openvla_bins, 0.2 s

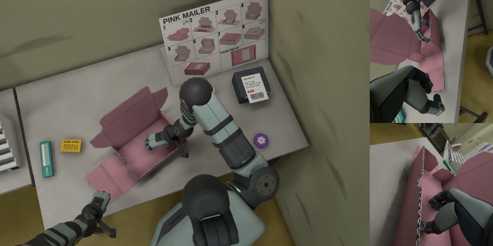R -102 93 1373, -1 32 95, -100 9 -4, 45, tips 8 11 104, 16 70 105, 3 67 105, -11 69 102. L -282 290 1261, -12 39 91, -24 88 -40, 4, tips 13 -15 90, 16 -26 70, 5 -37 62, -8 -34 55. Base. Camera 2143, 0 -33 -95

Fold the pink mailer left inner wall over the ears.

131 133 126 128 128 128 140 128 128 128 128 128 128 128 128 128 128 128 128 128 138 133 140 136 122 13 128 128 128 128 128 128 128 128 128 128 128 128 128 128 128
